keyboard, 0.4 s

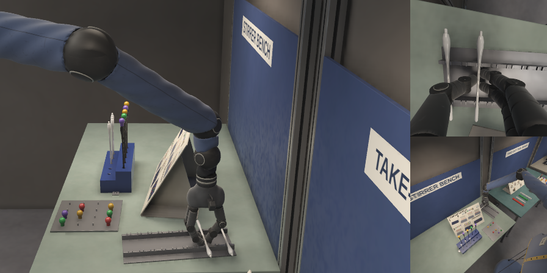R 26 833 1402, 0 100 0, -98 0 -18, 3, tips 0 -14 177, 15 11 179, -15 12 179. Base. Camera 866, 1 34 94, 100 -3 0

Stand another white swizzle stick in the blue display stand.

> a1 r17 w1 e1 x2 thumb 0 14 -7 index 0 -11 -5 middle 0 -10 -5
